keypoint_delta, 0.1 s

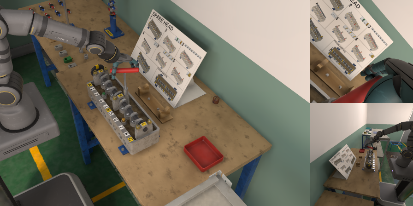R -106 837 980, -1 100 0, 85 1 52, 81, tips 13 -8 104, 18 87 105, 3 88 105. Base. Camera 1101, 1 72 70, 100 -2 0

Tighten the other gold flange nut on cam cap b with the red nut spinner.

R499499501492501525514499475t500500500i500500500m500500500 B500500500
